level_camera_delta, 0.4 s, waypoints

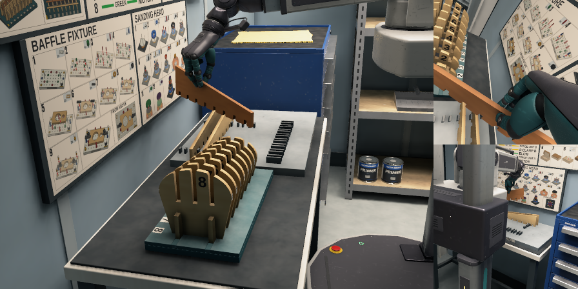R -53 295 1242, -1 100 1, -77 0 -64, 4, tips 16 37 122, 24 57 122, 6 56 123, -8 29 64, -17 31 56. Base. Camera 518, -1 36 93, 100 4 0

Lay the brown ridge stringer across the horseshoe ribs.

R509489425500446499496t501519492i499493498m500488494r500500499l501500501 B500500500
